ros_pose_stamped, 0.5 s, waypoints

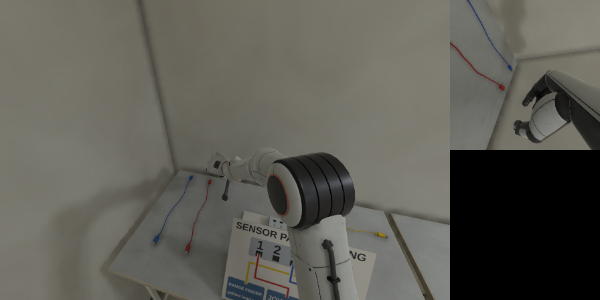R 730 352 152, 64 -17 -75, 29 96 3, 23, tips 22 35 176, 22 98 178, 9 61 105, -14 57 94, -30 55 85. Base. Camera 27 179 815, 79 19 -58, 24 -97 0
pose: {position: {x: 0.7296, y: 0.3521, z: 0.1520}, orientation: {x: 0.143, y: 0.924, z: -0.037, w: 0.353}}
gripper: {position: 0.0234}
thumb: {thumb_x: 0.0216, thumb_y: 0.0349, thumb_z: 0.1764}
index: {index_x: 0.0217, index_y: 0.0978, index_z: 0.1779}
middle: {middle_x: 0.0089, middle_y: 0.0615, middle_z: 0.1047}
ring: {ring_x: -0.0141, ring_y: 0.0571, ring_z: 0.0937}
little: {little_x: -0.0304, little_y: 0.0553, little_z: 0.0845}
base: {forward: 0.0000, left: 0.0000, turn_left: 0.000}

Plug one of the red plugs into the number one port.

pose: {position: {x: 0.7593, y: 0.4517, z: 0.0845}, orientation: {x: -0.008, y: 0.898, z: 0.013, w: 0.440}}
gripper: {position: 0.0249}
thumb: {thumb_x: 0.0215, thumb_y: 0.0335, thumb_z: 0.1768}
index: {index_x: 0.0210, index_y: 0.0987, index_z: 0.1781}
middle: {middle_x: 0.0088, middle_y: 0.0617, middle_z: 0.1057}
ring: {ring_x: -0.0141, ring_y: 0.0572, ring_z: 0.0945}
little: {little_x: -0.0301, little_y: 0.0554, little_z: 0.0853}
base: {forward: 0.0002, left: 0.0000, turn_left: 0.000}
